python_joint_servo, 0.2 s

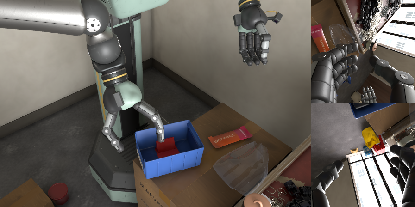R joints 108 73 -116 139 -68 -36 94, 481 -325 184, 57 -8 -82, 49 83 26, 86, tips 0 -46 145, 23 54 146, 0 57 147, -23 58 147. L joints 99 52 -97 139 -53 -38 -43, 521 84 268, 67 -38 -64, 56 -31 77, 20, tips 0 20 145, 23 -18 147, 0 -18 146, -23 -17 146. Torso joints 706. Camera 859 -576 711, -57 47 -67, 64 77 -1
right.servo_j([1.888, 1.280, -2.019, 2.425, -1.183, -0.628, 1.645])
right.gripper.move(0.086)
right.move_thumb(0.000, -0.046, 0.145)
right.move_index(0.023, 0.054, 0.146)
right.move_middle(0.000, 0.057, 0.147)
right.move_ring(-0.023, 0.058, 0.147)
left.servo_j([1.720, 0.916, -1.698, 2.424, -0.932, -0.656, -0.759])
left.gripper.move(0.020)
left.move_thumb(0.000, 0.020, 0.145)
left.move_index(0.023, -0.018, 0.147)
left.move_middle(0.000, -0.018, 0.146)
left.move_ring(-0.023, -0.017, 0.146)
torso.move(0.706)

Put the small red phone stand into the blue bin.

right.servo_j([1.875, 1.331, -2.020, 2.437, -1.138, -0.693, 1.577])
right.move_middle(0.000, 0.057, 0.146)
left.move_thumb(0.000, 0.019, 0.144)
